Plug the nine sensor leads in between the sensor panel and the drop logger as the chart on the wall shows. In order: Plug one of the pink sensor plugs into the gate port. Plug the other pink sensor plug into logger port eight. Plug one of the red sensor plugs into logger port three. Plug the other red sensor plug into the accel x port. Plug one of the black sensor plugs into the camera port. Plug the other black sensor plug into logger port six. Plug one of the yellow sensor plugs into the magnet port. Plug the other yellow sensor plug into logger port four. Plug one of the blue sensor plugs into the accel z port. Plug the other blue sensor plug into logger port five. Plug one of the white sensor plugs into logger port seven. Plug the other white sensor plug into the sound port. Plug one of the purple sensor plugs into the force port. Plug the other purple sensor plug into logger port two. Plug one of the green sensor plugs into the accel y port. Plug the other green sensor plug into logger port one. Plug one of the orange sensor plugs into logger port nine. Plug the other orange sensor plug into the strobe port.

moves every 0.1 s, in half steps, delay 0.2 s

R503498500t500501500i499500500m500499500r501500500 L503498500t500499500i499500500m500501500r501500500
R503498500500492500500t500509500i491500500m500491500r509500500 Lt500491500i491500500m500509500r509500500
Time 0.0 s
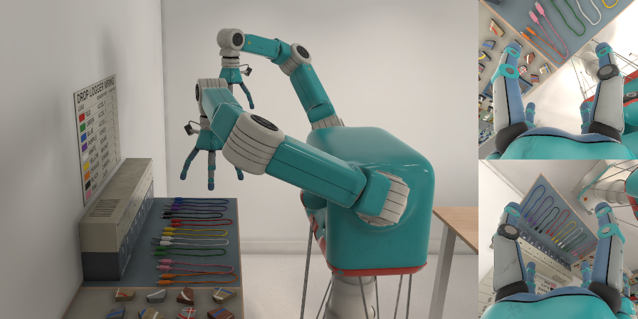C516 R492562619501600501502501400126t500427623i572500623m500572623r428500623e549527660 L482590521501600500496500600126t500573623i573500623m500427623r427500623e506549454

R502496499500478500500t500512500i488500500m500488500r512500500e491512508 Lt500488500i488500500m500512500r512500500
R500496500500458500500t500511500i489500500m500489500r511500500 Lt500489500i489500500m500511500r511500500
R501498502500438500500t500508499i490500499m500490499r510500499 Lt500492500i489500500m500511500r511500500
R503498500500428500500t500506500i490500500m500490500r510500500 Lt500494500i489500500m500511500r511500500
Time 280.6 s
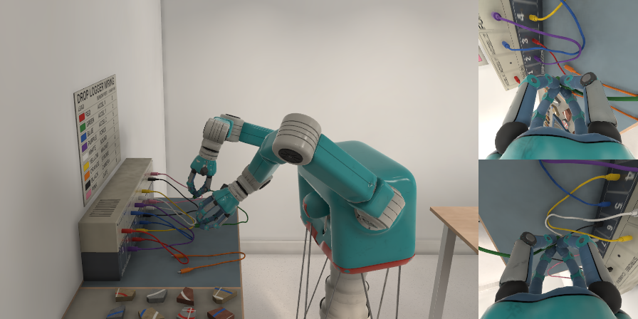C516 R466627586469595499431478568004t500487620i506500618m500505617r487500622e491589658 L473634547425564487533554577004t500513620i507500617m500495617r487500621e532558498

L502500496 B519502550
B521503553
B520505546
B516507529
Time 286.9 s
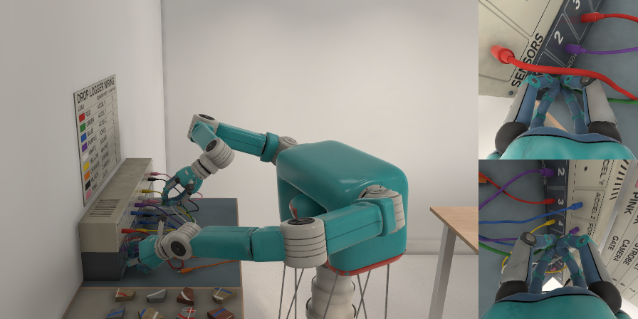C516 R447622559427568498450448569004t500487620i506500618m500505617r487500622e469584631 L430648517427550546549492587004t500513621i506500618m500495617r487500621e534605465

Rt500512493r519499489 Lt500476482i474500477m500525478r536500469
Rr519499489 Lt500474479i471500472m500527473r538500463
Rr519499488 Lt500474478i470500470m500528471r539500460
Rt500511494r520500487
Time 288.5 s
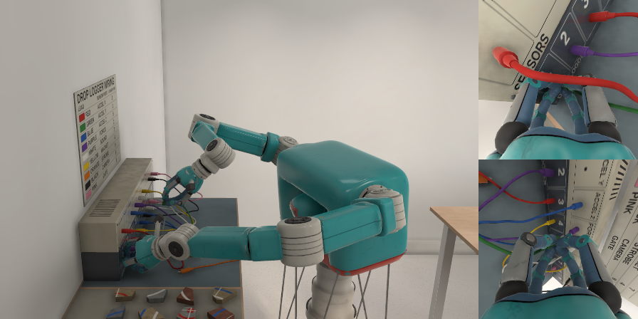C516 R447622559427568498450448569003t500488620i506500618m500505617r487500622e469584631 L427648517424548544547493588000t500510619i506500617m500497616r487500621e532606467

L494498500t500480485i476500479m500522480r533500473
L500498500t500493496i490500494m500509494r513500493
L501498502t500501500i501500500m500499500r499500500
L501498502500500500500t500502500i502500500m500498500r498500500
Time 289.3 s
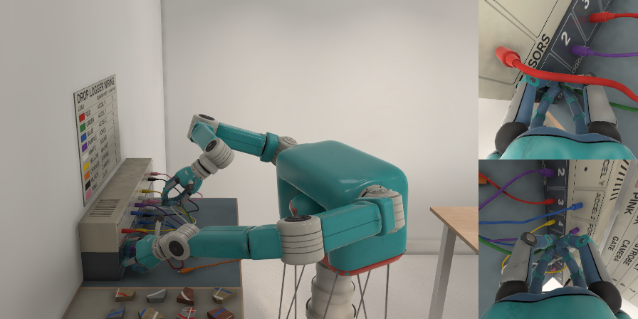C516 R447622559427568498450448569003t500488620i506500618m500505617r487500622e469584631 L427648517424547544547493588006t500513620i509500618m500494617r484500622e533605467

L542462488495500497500t500511503i512500504m500487505r493500501
L552452500488502492500t500504502m500490503r497500501
L563450512480504486500t500500501i505500502
L571456519473506481500t500498500i503500501e529410507
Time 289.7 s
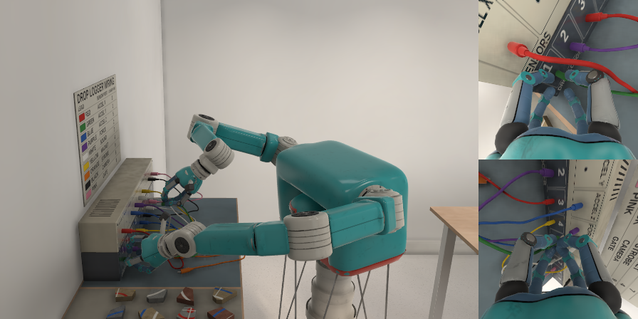C516 R447622559427568498450448569003t500488620i506500618m500505617r487500622e469584631 L434642515425550543547495588032t500526623i520500622m500481622r476500623e539593463

L578466523472506479500m500498501e528420511
L581474528473506481500e528434511
L583482527473504481500i501500500
R500496497 L583486529475504479500
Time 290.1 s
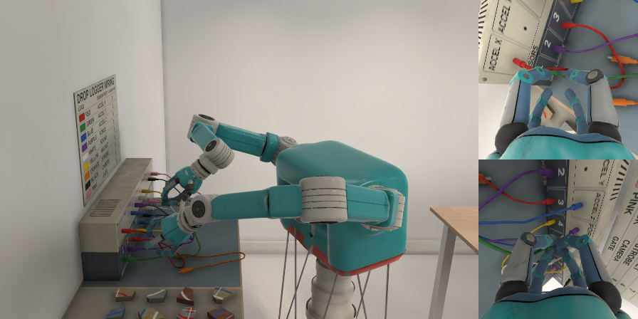C516 R447622559427568498450448569003t500488620i506500618m500505617r487500622e469584631 L448635518433565536550504586035t500524623i523500623m500477623r476500623e543579464

R496494480 L584490531475506479500
R492490457 L584492531473506481500
R486490434 L583494529473504481500e510452531
R481494419 L584494531475504479500e509452535
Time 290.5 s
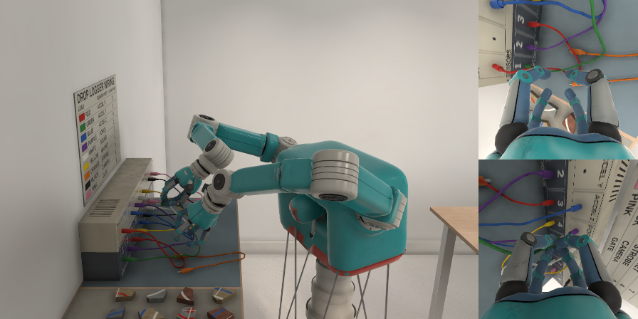C516 R446622557427568498450448569003t500488620i506500618m500505617r487500622e469584629 L466633524445580524555513583036t500524623i524500623m500476623r476500623e549567467

R480498417t500513493i486500491m500488492r523500485 L587494531473506478500e505458537
R479502429t500516490i482500487m500483488r527500480 L586496530472506479500e502462540
R474506457t500519487i478500482m500480483r531500475 L565496524480504486500e502472533
R472510482t500521484i475500478m500477479r534500470 L540496516489502491500
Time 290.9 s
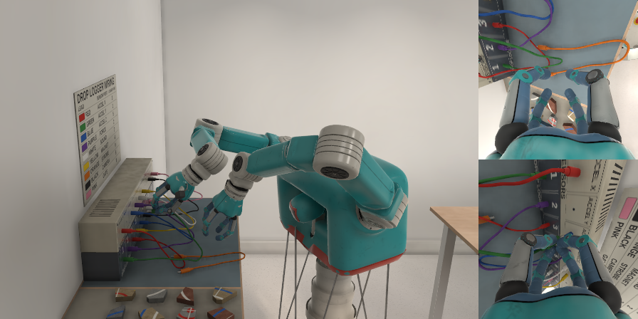C516 R442621541427568499450448569003t500488620i506500618m500505617r487500622e474585614 L485632530458591508560521577036t500524623i524500623m500476623r476500623e551557474

R472514495t500520485i476500479m500478480r533500471 L516496507495502494500
R474514501t500515490i483500487m500484488r527500480
R486508502t500510494i489500493m500491494r520500487 L501498502500500500500
hold
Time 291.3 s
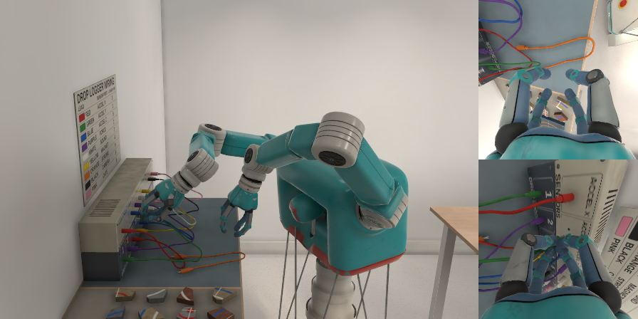C516 R436624534427568499450448569001t500489620i506500617m500504617r487500622e476588608 L495632533466594499564524573036t500524623i524500623m500476623r476500623e551553479

hold
hold
hold
R494496500
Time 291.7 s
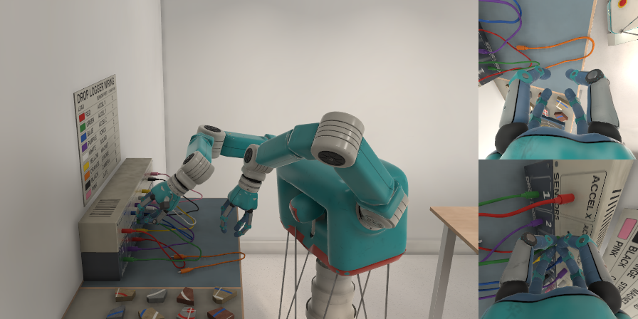C516 R434625535427568498450448569002t500488620i506500618m500504617r487500622e475589608 L495632533466594499564524573036t500524623i524500623m500476623r476500623e551553479

R489496499
R487498498
R487498498
R487498500
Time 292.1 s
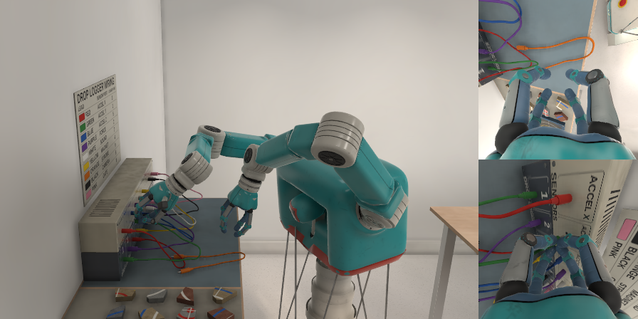C516 R432625534427568498450448569002t500488620i506500618m500504617r487500622e475589608 L495632533466594499564524573036t500524623i524500623m500476623r476500623e551553479

R488498502
hold
Rt500513492i484500489m500486490r525500483
Rt500517489i480500485m500482486r529500478
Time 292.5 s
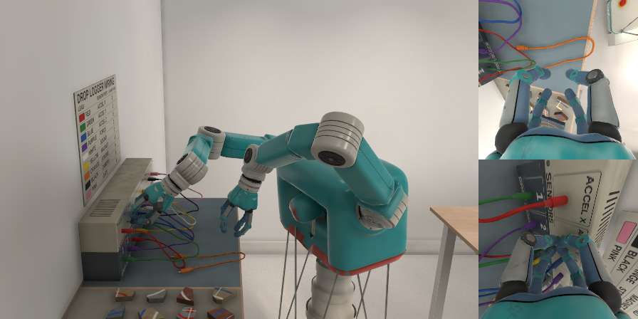C516 R429626534427568498450448569002t500488620i506500618m500504617r487500622e475590607 L495632533466594499564524573036t500524623i524500623m500476623r476500623e551553479

Rt500519486i476500480m500478481r532500473
R497496500t500522483i474500476m500475477r535500468
Rt500525480i471500471m500473472r538500462
Rt500525479i470500469m500472470r539500460
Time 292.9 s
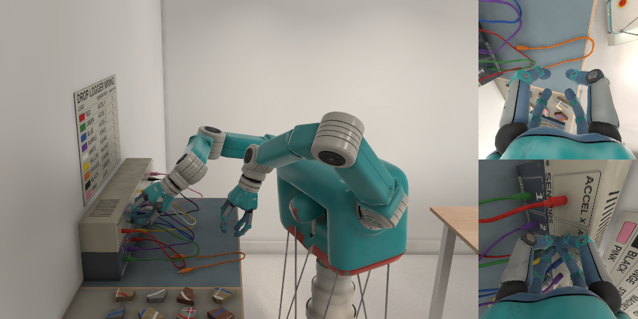C516 R429626534427568498450448569002t500489620i506500618m500504617r487500622e475590607 L495632533466594499564524573036t500524623i524500623m500476623r476500623e551553479

Ri470500470m500473471
hold
R494496502500500503500
R488498502498500504500
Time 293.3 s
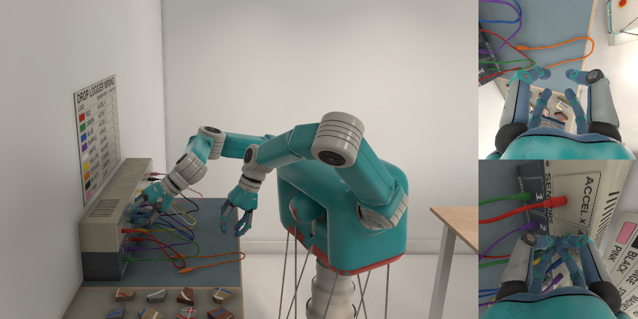C516 R429626534427568498450448569000t500489620i506500617m500503616r487500622e475590607 L495632533466594499564524573036t500524623i524500623m500476623r476500623e551553479

R483498501500502506500
R481498503500502506500
R475498505500500506500
R473500505500500506500
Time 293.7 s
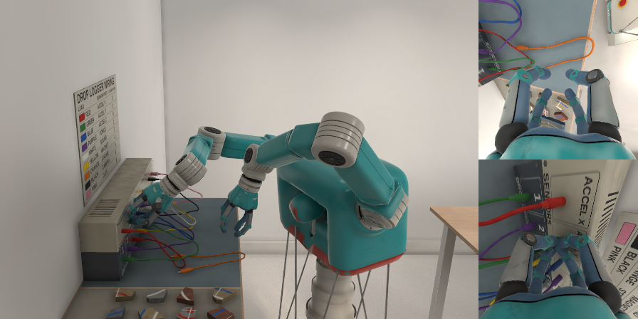C516 R428626534426567498451447569000t500489619i506500617m500503616r487500622e476590607 L495632533466594499564524573036t500524623i524500623m500476623r476500623e551553479

hold
hold
hold
R493498504t500524480i471500471m500473472r538500461 L497494471499502511500
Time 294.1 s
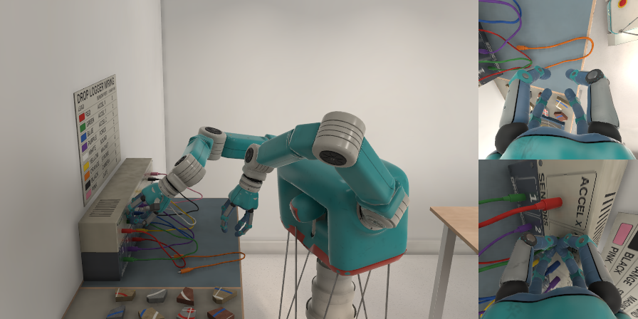C516 R427626534424565498451446569000t500489619i506500617m500503616r487500621e475591607 L496632533466594499564524573036t500524623i524500623m500476623r476500623e551553479

R500498503t500517487i479500482m500481483r531500474 L493490443499504524500
R503498500t500501499i499500499m500502500r509500493 L493486427502504530500
Rt500488503i516500505m500519506r491500501 L495484423500504531500
Rt500486504i518500506m500521507r488500502 L495484423500506531500e570524438
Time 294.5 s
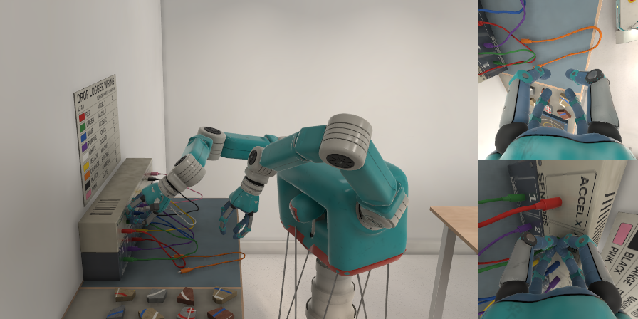C516 R427626534424565498452446569000t500489619i506500617m500503616r487500622e475590607 L494631527458591499563530572036t500524623i524500623m500476623r476500623e556554473

R504496499t500485504r487500502 L495482423500506531500
R511482501t500492502i513500504m500513504r489500502 L494482421499504533500
R521470503t500499501i512500504m500512503r496500501 L492486420499504533500
R544476505499502496500t500502500i510500502m500510502r501500500 L495490439499504524500
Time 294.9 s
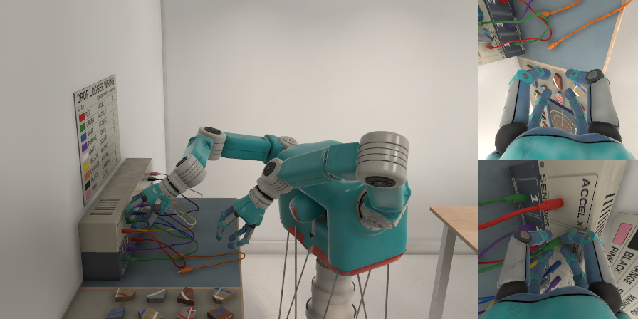C516 R428625533424565498452446569030t500474623i518500621m500518621r476500623e476590607 L492627508435576502556546570036t500524623i524500623m500476623r476500623e575562456

R566490507499500490500t500505500i497500501m500497501r505500500 L499494464500502516500
R579510509500500482500t500512500i487500500m500487500r513500500 L500494487
R584526510501500473500t500513500i486500499m500486499r513500500
R586534508501500473500t500512500i486500499m500486499r513500500
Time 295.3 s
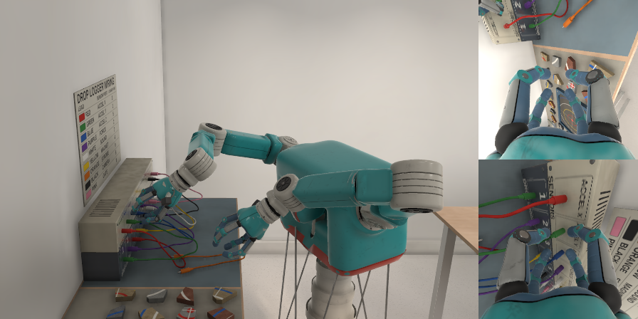C516 R437622534426567498450448569038t500475624i527500624m500527624r475500623e476587608 L491626497424565504549554568036t500524623i524500623m500476623r476500623e584568450

R584538510502500475500t500510495i484500492m500484492r514500493
R582540509502500475500t500504499i496500499m500496499r504500499
R580542508501500476500t500509496i488500494m500488494r512500494
R580542508501500476500t500510495i487500492m500487492r514500492e500510494
